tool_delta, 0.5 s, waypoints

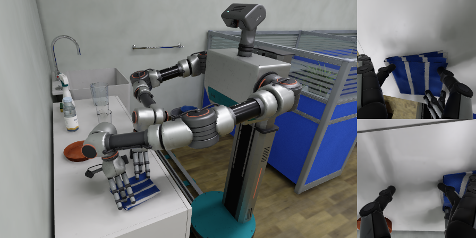R -162 642 802, -16 99 -2, 44 5 -90, 92, tips 0 -56 145, 23 103 129, 0 54 146, -23 103 129. L -186 635 635, 21 98 -6, -41 15 90, 91, tips 0 56 145, 23 -98 133, 0 -53 147, -23 -102 129. Base. Camera 663, 2 46 89, 100 -5 0

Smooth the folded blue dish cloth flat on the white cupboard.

R501500503501500500501t500500500i500500500m500500500r500500500 L508499501501500500499t500499500i500496496m500500500r500500500
